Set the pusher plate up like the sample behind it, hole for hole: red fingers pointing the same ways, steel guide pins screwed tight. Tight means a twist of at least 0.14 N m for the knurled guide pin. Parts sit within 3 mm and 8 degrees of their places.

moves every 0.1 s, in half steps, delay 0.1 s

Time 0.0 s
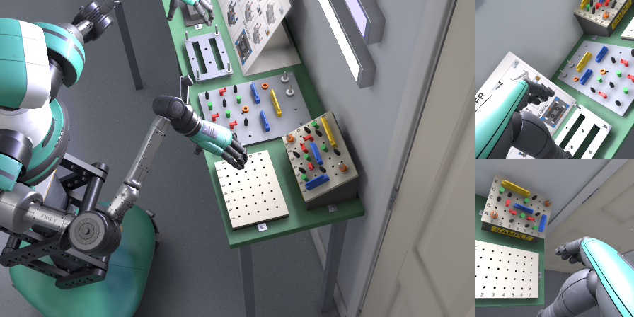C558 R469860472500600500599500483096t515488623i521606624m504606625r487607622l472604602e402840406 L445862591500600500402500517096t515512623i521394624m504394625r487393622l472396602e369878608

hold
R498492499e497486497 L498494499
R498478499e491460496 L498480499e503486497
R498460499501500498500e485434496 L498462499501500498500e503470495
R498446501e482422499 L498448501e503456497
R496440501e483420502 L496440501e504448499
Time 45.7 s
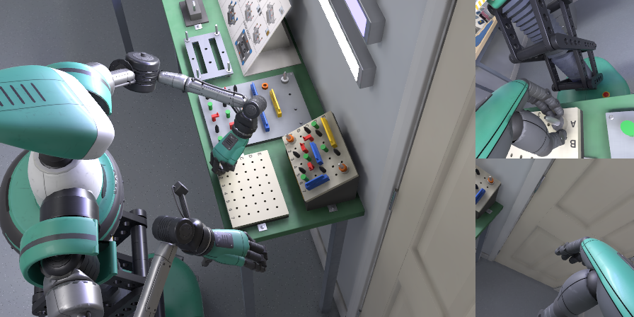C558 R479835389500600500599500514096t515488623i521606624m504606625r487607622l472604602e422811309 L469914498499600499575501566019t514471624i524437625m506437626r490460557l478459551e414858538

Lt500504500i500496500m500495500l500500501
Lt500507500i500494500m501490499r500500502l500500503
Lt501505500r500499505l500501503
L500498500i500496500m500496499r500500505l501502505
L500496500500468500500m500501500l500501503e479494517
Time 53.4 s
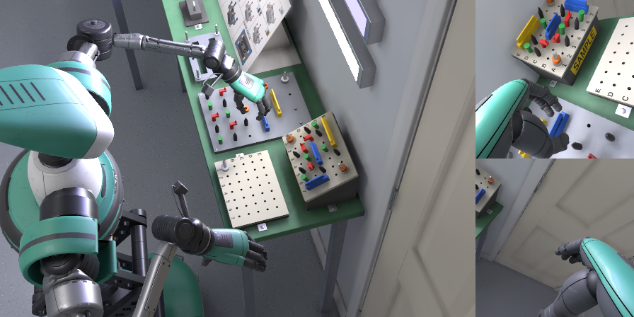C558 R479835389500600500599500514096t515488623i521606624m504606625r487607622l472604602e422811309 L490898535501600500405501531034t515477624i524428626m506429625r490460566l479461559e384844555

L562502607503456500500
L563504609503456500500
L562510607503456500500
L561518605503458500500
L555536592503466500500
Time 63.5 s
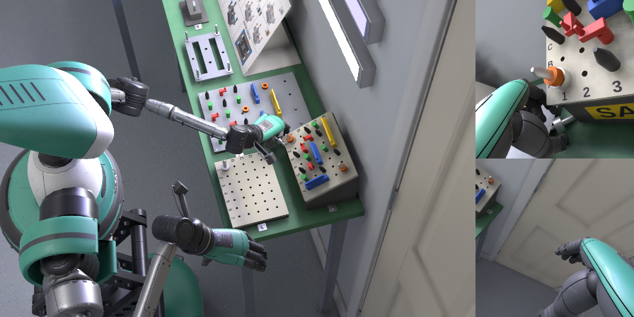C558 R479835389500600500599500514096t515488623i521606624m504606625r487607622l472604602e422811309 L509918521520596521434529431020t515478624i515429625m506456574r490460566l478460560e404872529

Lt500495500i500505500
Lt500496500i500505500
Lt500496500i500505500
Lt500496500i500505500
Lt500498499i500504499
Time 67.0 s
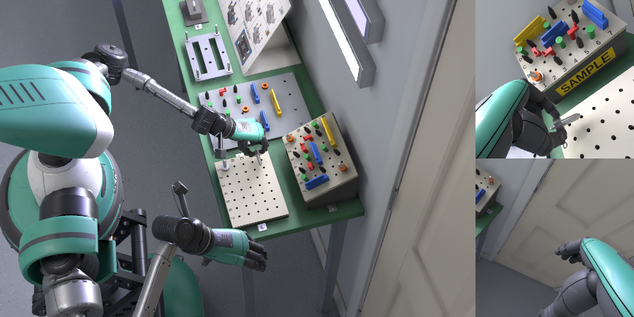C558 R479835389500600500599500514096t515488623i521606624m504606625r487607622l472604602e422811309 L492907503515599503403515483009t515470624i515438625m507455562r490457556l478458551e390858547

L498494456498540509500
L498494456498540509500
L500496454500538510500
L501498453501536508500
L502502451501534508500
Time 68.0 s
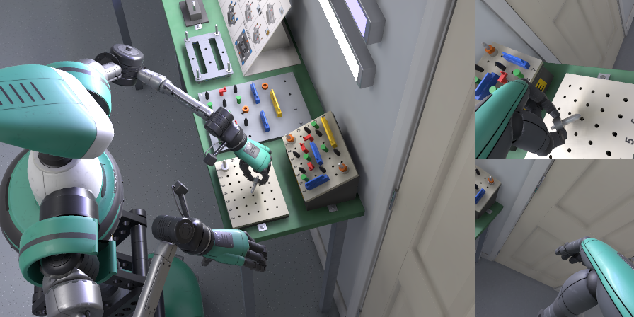C558 R479835389500600500599500514096t515488623i521606624m504606625r487607622l472604602e422811309 L491908481501600499409501541009t515470624i515438625m507455562r490457556l478458551e402858544

L499504492500504500500
hold
L500500500
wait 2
L500502500
L498506499503500500500
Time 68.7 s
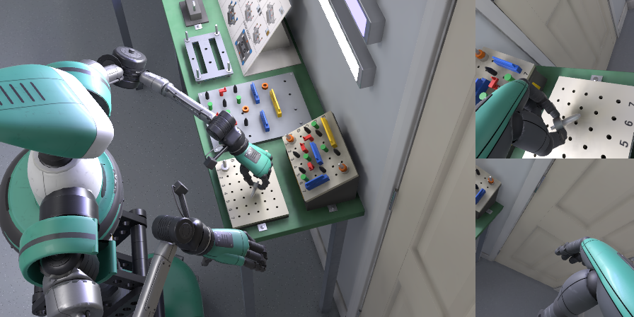C558 R479835389500600500599500514096t515488623i521606624m504606625r487607622l472604602e422811309 L491909479500600499410501544009t515470624i515438625m507455562r490457556l478458551e403858543

L500510497504500498500
L500510497
L498510499
L500508500
hold
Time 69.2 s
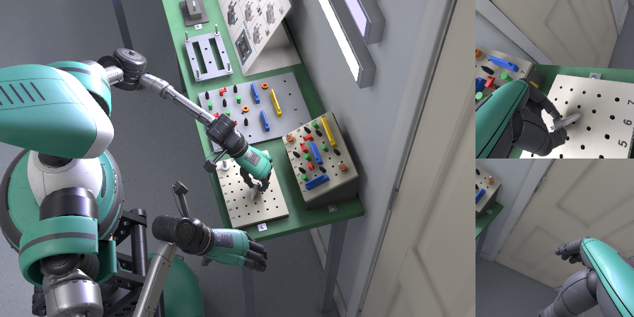C558 R479835389500600500599500514096t515488623i521606624m504606625r487607622l472604602e422811309 L491912479501600500410501544009t515470624i515438625m507455562r490457556l478458551e403859542

L500502500e503496502
L500500500
hold
hold
hold
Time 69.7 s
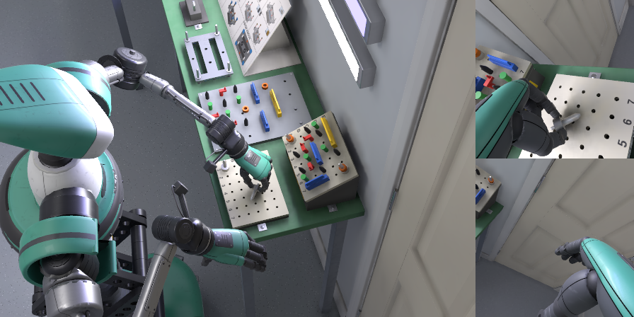C558 R479835389500600500599500514096t515488623i521606624m504606625r487607622l472604602e422811309 L491912478501600500410501544009t515470624i515438625m507455562r490457556l478458551e404859543

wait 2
Lt501493498i501507498
Lt500501500i500501500
Li500499500
Lt500501500i500498500
Lt500501500i500498500
Lt500503500i500497500
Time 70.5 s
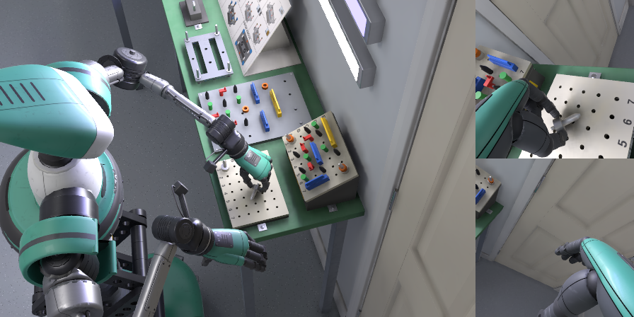C558 R479835389500600500599500514096t515488623i521606624m504606625r487607622l472604602e422811309 L491912478501600500410501544012t515472624i515436625m507455562r490457556l478458551e404859543

Lt500507500i500493500m500501504r500500503l501502502
Lm500501506r500501504l500501503
Lt500503500r500502507l501502506
Lm499500506
Lm499500506r500499503l500500503
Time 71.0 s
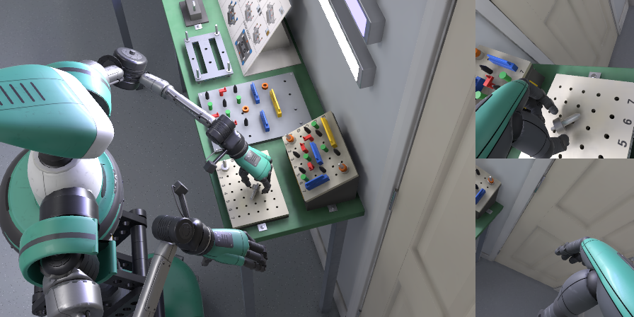C558 R479835389500600500599500514096t515488623i521606624m504606625r487607622l472604602e422811309 L491912479501600500410501544021t515479624i515429625m507456568r490459561l478460556e404859543

Lr500500502l500500502
L498498499504500498500r500500502l500500502
L500498497512500494500m500500502
L496502495527500488500
L494504491542500482500r500501501
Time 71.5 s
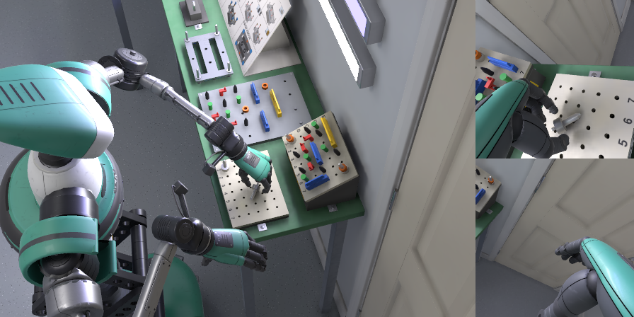C558 R479835389500600500599500514096t515488623i521606624m504606625r487607622l472604602e422811309 L491912479504600506410501544021t515478624i515428626m506457574r490459565l478461559e404859542

L494506488556500472500
L494508488568498467500
L493510487576498463500
L494510488579498462500
L496510489575498464500
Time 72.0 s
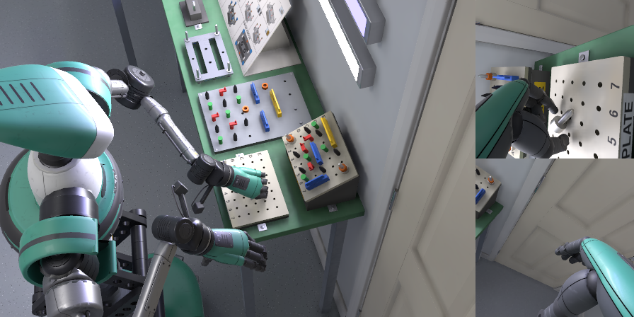C558 R479835389500600500599500514096t515488623i521606624m504606625r487607622l472604602e422811309 L491914478527578556410500544021t515478624i515428626m506457574r490460566l478461559e407868533

L497510490565500467500
L496510492553500473500
L497508498537500481500
L498504499523500490500
hold
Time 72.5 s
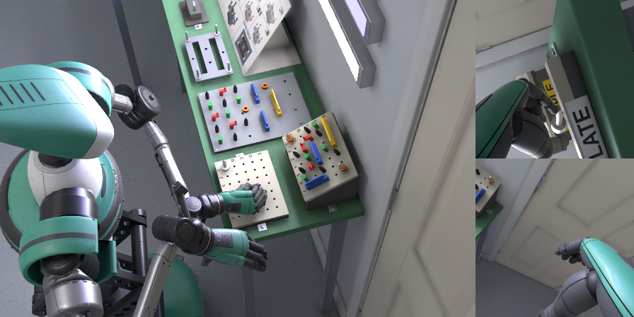C558 R479835389500600500599500514096t515488623i521606624m504606625r487607622l472604602e422811309 L490914477540537584410501543021t515478624i515428626m506457574r490460566l478461559e411875520

hold
hold
Lt500495500i499505500
hold
Lt500495500i500506500
Lt500496500i500506500
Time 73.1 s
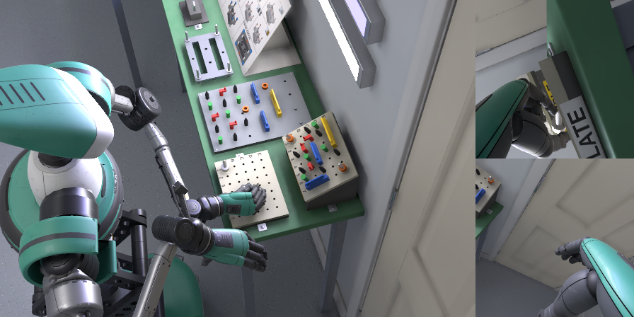C558 R479835389500600500599500514096t515488623i521606624m504606625r487607622l472604602e422811309 L490914477540535585410500543015t515474624i515432626m506457574r490460566l478461559e411875519

Lt500496500i500506500
Lt500496500i500506500
Lt501498499i501504499
Lt501493498i502509497m500500498r500500499l501500499
Lt501487496i502513495m500500497r500500497l501500497
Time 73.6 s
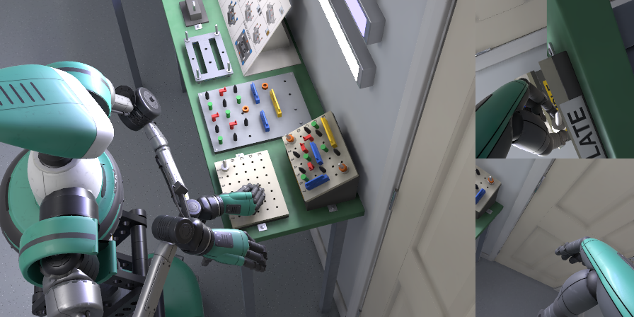C558 R479835389500600500599500514096t515488623i521606624m504606625r487607622l472604602e422811309 L490914477540535585410500543011t515472624i515437626m506457574r490460566l478461559e411875519

Lt501485496i502514495
Lt501485496m500500497r500500497
Lm500500497r500500497l501500498
Lm500500497l501500498
Lm500500497r500500497l500500498
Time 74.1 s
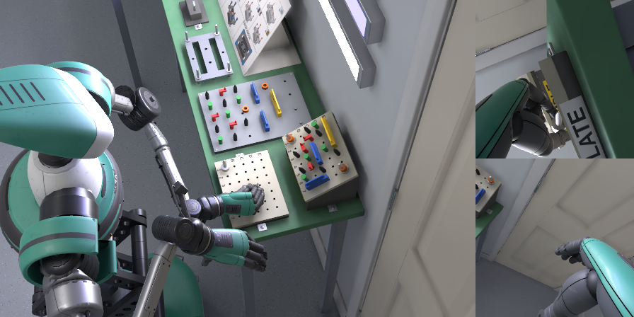C558 R479835389500600500599500514096t515488623i521606624m504606625r487607622l472604602e422811309 L491914477540535585410500543009t515472624i515438625m506456570r490460561l479461556e411875519

Lm500500497r500499497l500500498
L500494500
L501482498497498500500m500500497r500499498l500499498
L507474498489496504500
L513476493474490511500m500500497r500499498l500499498
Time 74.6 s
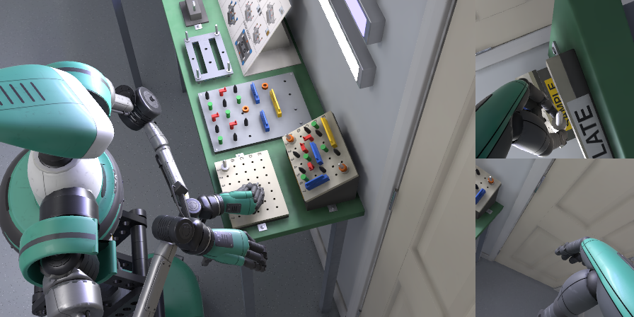C558 R479835389500600500599500514096t515488623i521606624m504606625r487607622l472604602e422811309 L491912477539536585409500542009t515472624i515438625m506456566r490459558l479460553e411875520

L517482491462486516500
L517488491454484518500e507496498
L516490492452484516500i502513496m500499499r499499499l500499499
L515490494452484516500
L515494494451486515500
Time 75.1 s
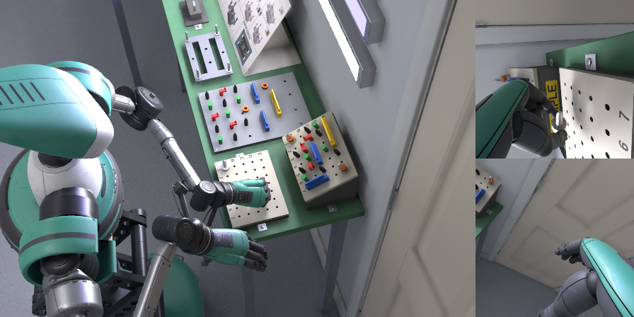C558 R479835389500600500599500514096t515488623i521606624m504606625r487607622l472604602e422811309 L494910475523568570405500530010t515472624i515438625m506456563r490458556l478459551e413874519

L515494497450486512500
L515494497452484511500
L514494498452484511500
L515494497451484508500
L514496498450484507500
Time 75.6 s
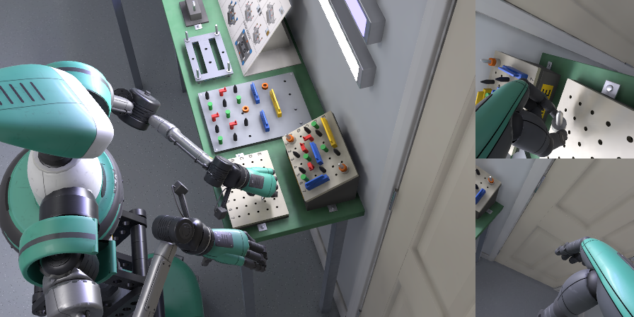C558 R479835389500600500599500514096t515488623i521606624m504606625r487607622l472604602e422811309 L497910472507593536402500517010t515471624i515438625m506455563r490458556l478458551e411875519

L513498500450484507500
L513498500451484505500e482502511
L513498500450484502500
L511500498449484501500
L510502500450484500500
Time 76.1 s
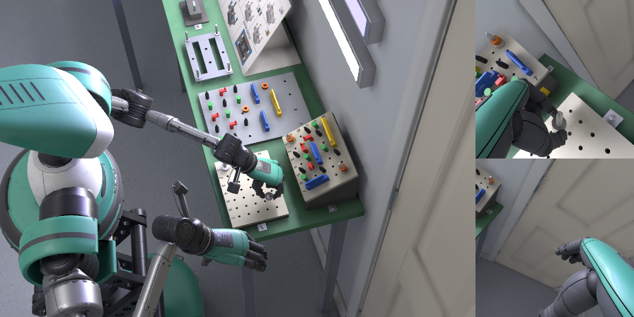C558 R479835389500600500599500514096t515488623i521606624m504606625r487607622l472604602e422811309 L501910470500600493400501503010t515471624i515438625m506455563r490458556l478458551e407876521

L511502498451484498500
L511502498451484498500
L510504497450484497500
L511506496455486496500
L512510494466490495500
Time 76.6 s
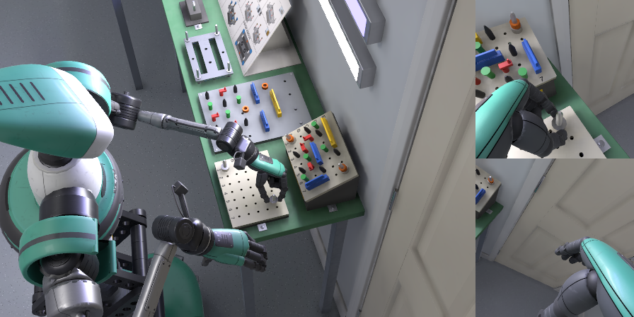C558 R479835389500600500599500514096t515488623i521606624m504606625r487607622l472604602e422811309 L503910468506587452401500489010t515471624i515438625m506455563r490458556l478458551e399878521

L509510494478492496500
hold
hold
L500498500
hold
L501500498503500500500
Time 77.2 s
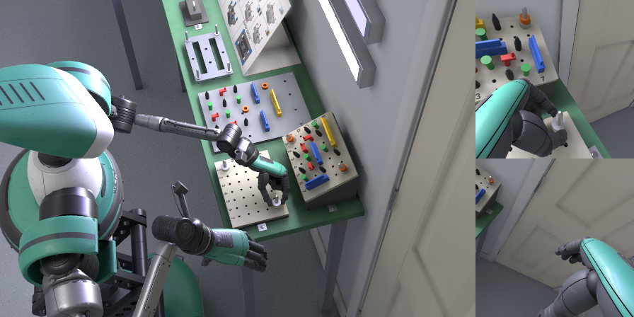C558 R479835389500600500599500514096t515488623i521606624m504606625r487607622l472604602e422811309 L505912466510580441401501484010t515471624i515438625m506455563r490458556l478458551e396880519

L502502497507500500500
L502506497
L501508498
L500510500
L499512502
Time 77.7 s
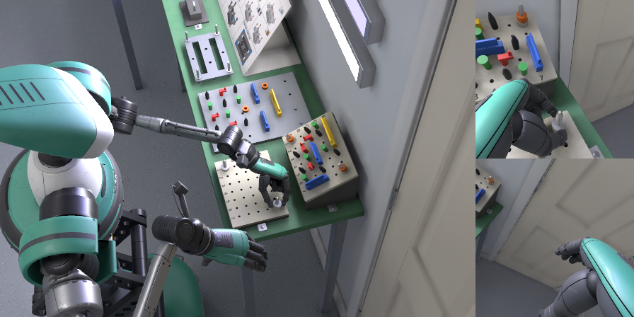C558 R479835389500600500599500514096t515488623i521606624m504606625r487607622l472604602e422811309 L506913466510582443401501484010t515471624i515438625m506455563r490458556l478458551e396880518

L500512500
L500508500
L500498500
hold
hold
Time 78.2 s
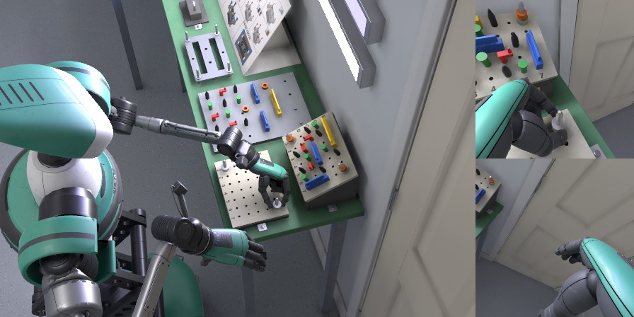C558 R479835389500600500599500514096t515488623i521606624m504606625r487607622l472604602e422811309 L505914466510582443401501484010t515471624i515438625m506455563r490458556l478458551e396880518

hold
hold
Lt503485496r500499500
L500500500500502500500t501492498i501507498
Lt500499500i500501500r500501500
L500500500501502498500t500501500i500499500r500501500
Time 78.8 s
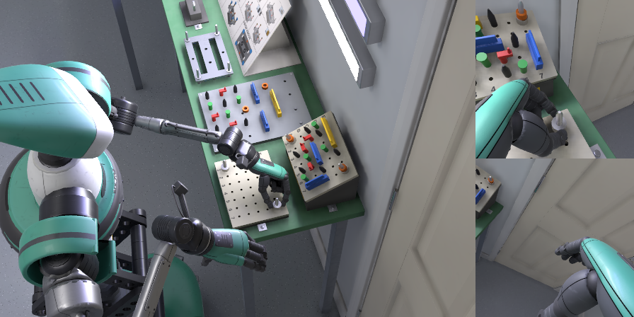C558 R479835389500600500599500514096t515488623i521606624m504606625r487607622l472604602e422811309 L505914466509582443401501485010t515471624i515438625m506455563r490457556l478458551e396880518

Lt500501500i500498500
Lt500502500i500498500
L498498499t500502500i500497500
L498494499502500501500t500505500i500494500m500500502r500501502l500500502
L498484499504496501500t500504500m500501507r500501506l500501503
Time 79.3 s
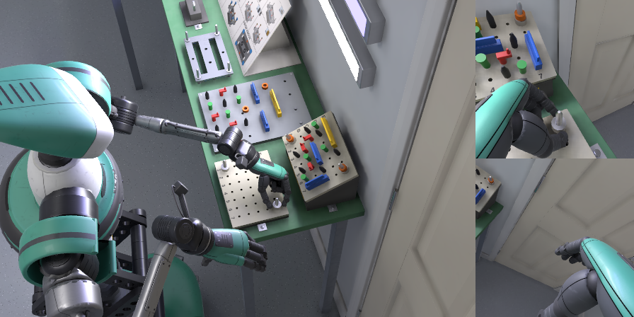C558 R479835389500600500599500514096t515488623i521606624m504606625r487607622l472604602e422811309 L505914466509582444401502486015t515475624i515434626m506455563r490458556l478458551e396880518

L498472496513486503500t500502500m500500506r500501505l501502506
L496462492528470509500m500500506l501501504
L497456490543456516500m500500502r500500502
L497450490553446520500m500500502r500500502l500500502
L496452489552442524500t500503500i499496500m500500502r500500502e586492430
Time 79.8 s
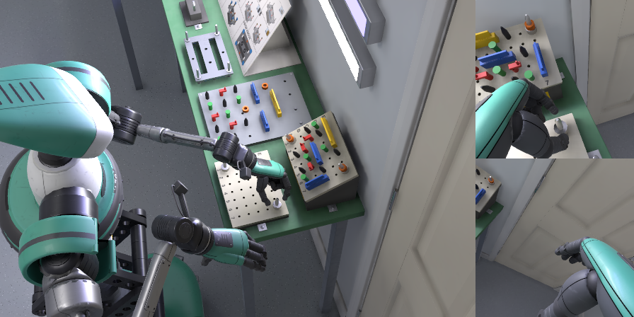C558 R479835389500600500599500514096t515488623i521606624m504606625r487607622l472604602e422811309 L505907466513593466407500464020t515477624i515429626m506456570r490459562l478460556e399883511

L493456490548446526500r500500502e598476444
L490470493537456524500i500497500m500500502r500500502l500500502e584472453
L488490496524472518500m500500502r500500502
L490502497512486511500r500500502
Ll501501501
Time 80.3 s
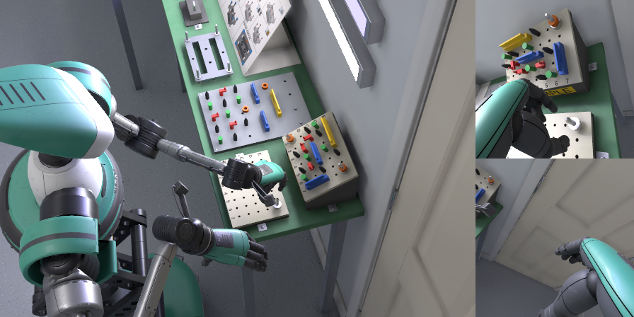C558 R479835389500600500599500514096t515488623i521606624m504606625r487607622l472604602e422811309 L502900465502600499426501432024t515480624i515425626m506456573r490459565l478460559e417879498

hold
Lm500501501
hold
Lt500501500i500499500
L500500500t500507501i501492501m499499509
Lt500518502i504483502m498488532
Lt500526499i507474499m499459547
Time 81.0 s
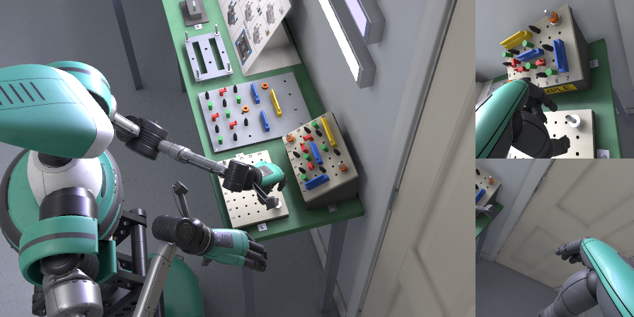C558 R479835389500600500599500514096t515488623i521606624m504606625r487607622l472604602e422811309 L502900465500600500427501432030t514484625i516421626m506457580r490460566l479461560e418879497

L500500500t501524497m500446539
Lt501516497i505486497m502450519
Lm502471503
hold
hold
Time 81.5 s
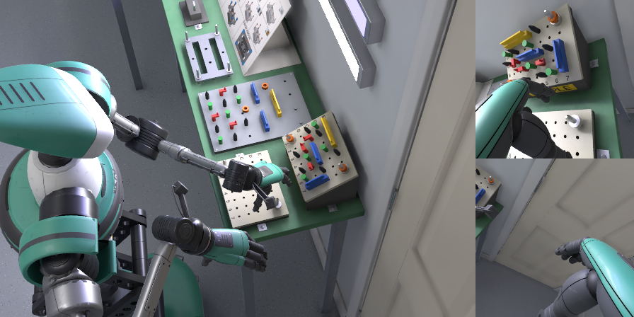C558 R479835389500600500599500514096t515488623i521606624m504606625r487607622l472604602e422811309 L502900465500600500427501432096t515512623i524394624m506396626r490460566l479461560e418879497

hold
L506496499500494500500t500494501i500508501m500506500
L513496500501486498500t500489501i500514501m500512500
L517514501501470498500t500487501i500514500m500512500
L516538499503458500500t499486500i500511500m500512500
L511544498502462501500t499487500i500512500m500512500
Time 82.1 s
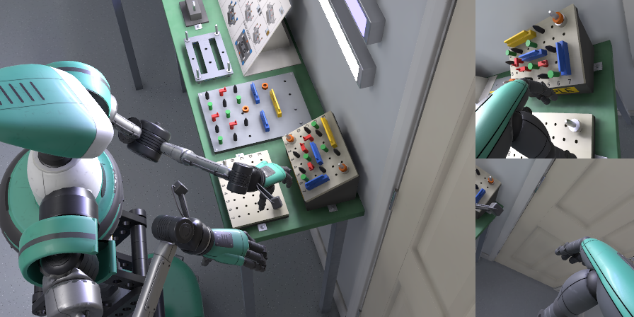C558 R479835389500600500599500514096t515488623i521606624m504606625r487607622l472604602e422811309 L504901465501600501434501425081t516502624i524408625m507405625r490460566l479461560e420878494

L504534498501476498500t500487500i500513500m500512500
L499518502501488498500t500487500i500512500m500512500
Lt500488500i500510500m500512500
Lt500491500i500505500m500507500
Lt500498500i500504500m500505500
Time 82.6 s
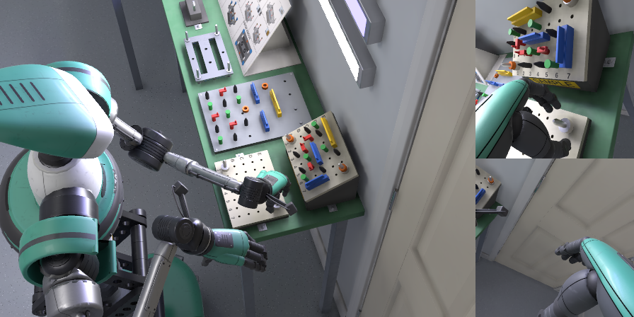C558 R479835389500600500599500514096t515488623i521606624m504606625r487607622l472604602e422811309 L505908465501600502451502413044t515483624i524425625m506423625r490460566l479461560e421877488

Lt500498500m500503500
Li500502500m500502500
L500502500t500499500i500501500
L502512501t500497500i500502500m500502500
L501524498t501492499i500505499m500505499r500500497l500500498
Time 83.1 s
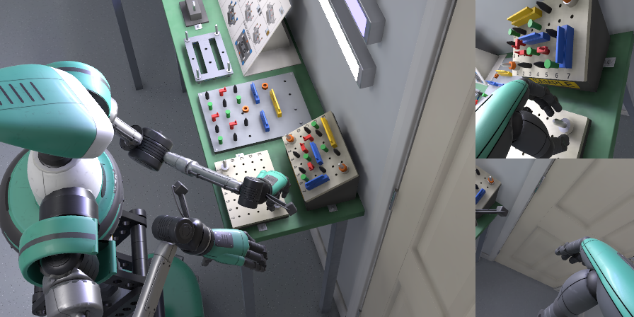C558 R479835389500600500599500514096t515488623i521606624m504606625r487607622l472604602e422811309 L505908465501600502451502413035t515479624i524429625m506428625r490460566l479461560e421877488

L501526498t500496500i500505500m500505500r500501500l500500499
L500520500t500496500i500504500m500505500r500500501l500500501
L499510502t500498501i500503501m500504501l500500501
Lt500497500i500504500m500504500
Lt500496500i500505500m500505500
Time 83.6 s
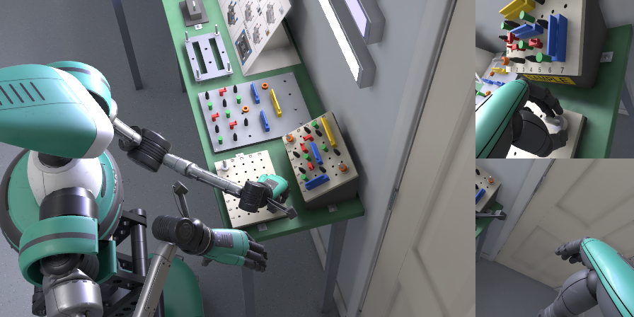C558 R479835389500600500599500514096t515488623i521606624m504606625r487607622l472604602e422811309 L505913465501600502451502413022t515472624i524435626m506435625r490460566l479461560e420878487

Lt500495500i500506500m500506500
Lt500497499i500502499m500502499
Lt500491497i499504498m500504497r500500498l500500498
L500500500499508502500t501484495i498506497m499506496r500500497l501500497
L500500500499548502500t501483495i498508498m499508497
L500498500500590500500i499508498r500500497l501499497e467508596
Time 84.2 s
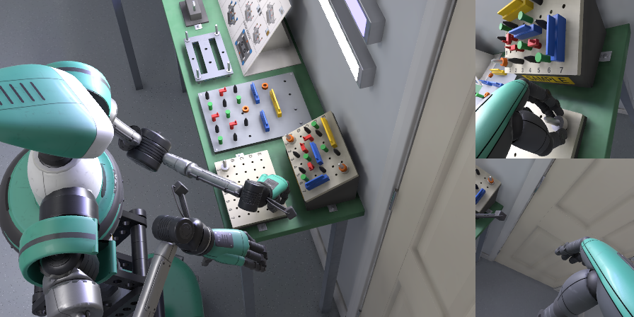C558 R479835389500600500599500514096t515488623i521606624m504606625r487607622l472604602e422811309 L505913465500600502446502416017t515470624i523438625m506437625r490460564l479461558e420878488

L499498502498616499500r500500497e466496627
L499500502498620499500l501500498
L499500502497622500500r500500497l500500498
L499500502499622502500
L499500502498620499500r500499497l500500498
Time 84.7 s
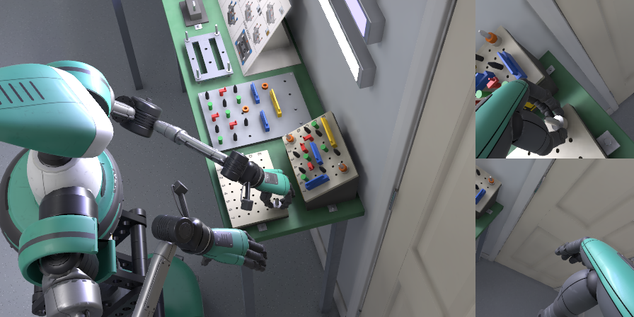C558 R479835389500600500599500514096t515488623i521606624m504606625r487607622l472604602e422810309 L505913465501600501400501500016t516469624i524439625m506438625r490460560l479460554e413876514

L499500502497616500500
L500500503497612500500r500499498l500499498
L500500503497612500500
L502500504497614500500r500499498
L503500502499618502500
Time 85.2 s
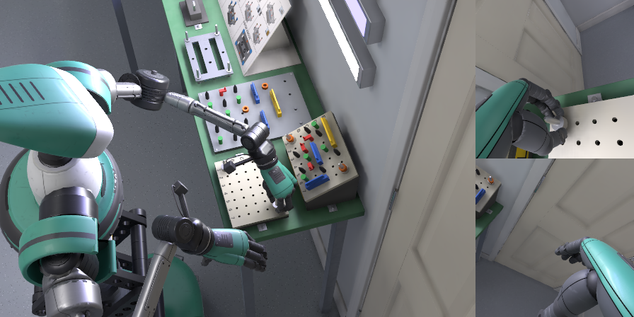C558 R479835389500600500599500514096t515488623i521606624m504606625r487607622l472604602e422810309 L505913465501600500446500584016t516469624i524438625m506438625r490459557l478459552e419864527

L503500502499620502500t500485495i498508497l500499499
L502500501499622502500r499499499
L503500500499620502500
L503500500500616500500
L500498500500590500500t499492498i499505499m500504499
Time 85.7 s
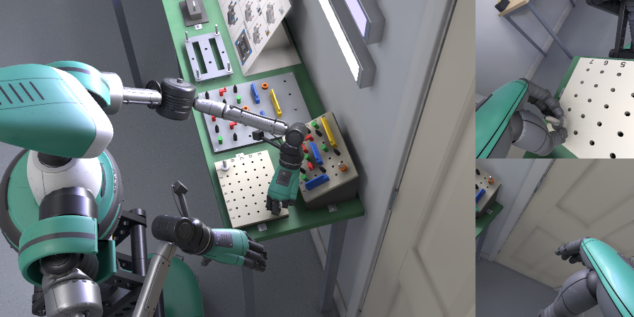C558 R479835389500600500599500514096t515488623i521606624m504606625r487607622l472604602e422810309 L505913465500600499545501589016t516469624i524438625m506438625r490458556l478458551e440854511

L500498500502548501500t499500500i500501500m500501500r501500500
L500498500502516501500t500501500i500499500m500499500
L502500501502504501500t500501500i500498500m500498500
Lt499502500i500498500m500497500
L500500500t499503500i500498500m500497500
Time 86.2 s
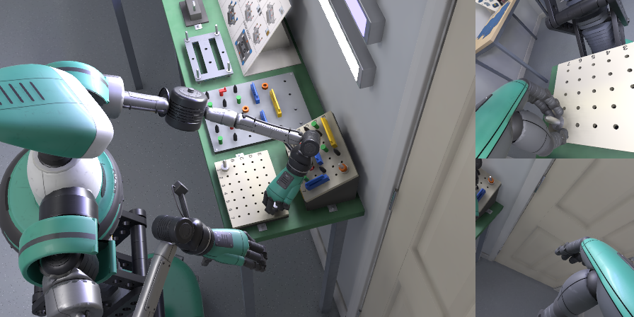C558 R479835389500600500599500514096t515488623i521606624m504606625r487607622l472604602e422810309 L506913465499600499571501570020t517471624i524435626m506436626r491458556l478458551e448846497

Lt499507500i500493500m500493500r500501504l500501503
Lt499505500
Lt499504500m501496500r499502507l501502506
Li500499500l500501503
L500498500500476500500r500501505
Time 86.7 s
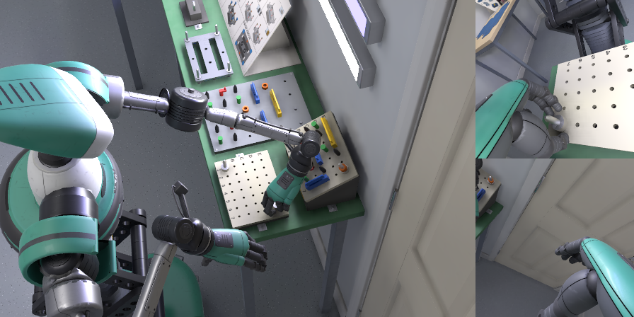C558 R479835389500600500599500514096t515488623i521606624m504606625r487607622l472604602e422810309 L506913465499600499571501570033t515477624i524428626m506429626r490459562l478460555e448846496

L500494500500436500500r500500502l500500502e460538588
L498494503500406500500r500500502
L495496504499390502500
L496498502498382499500r500500501l500500502
L497498498498380499500
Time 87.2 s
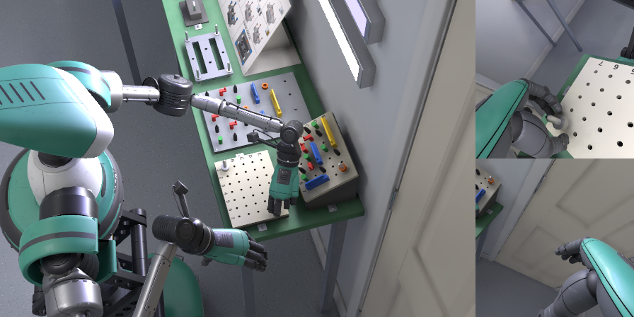C558 R479835389500600500599500514096t515488623i521606624m504606625r487607622l472604602e422810309 L505913466499600500512500599034t515478624i524429626m507429626r490460565l478460558e437855515

L498498496498382499500l501500501
L496498495498386499500e422548526
L498498496497388498500e428558498
L500498497498386499500
L501498498500384497500t500499500i500503500m500502500
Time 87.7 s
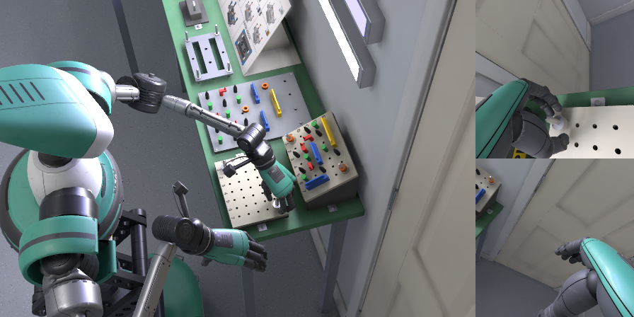C558 R479835389500600500599500514096t515488623i521606624m504606625r487607622l472604602e422811309 L505913465500600499423501563034t515478624i524429626m507429626r490460566l479460559e417866527

L501500498501382498500t500495500i500506500m500506500
L501502498501380498500i500506500
L502504497503378500500t500496500i500506500m500506500
L500506497503376500500t500496500i500506500m500506500e530522395
L500502497503376500500i500506500m500506500e548502398
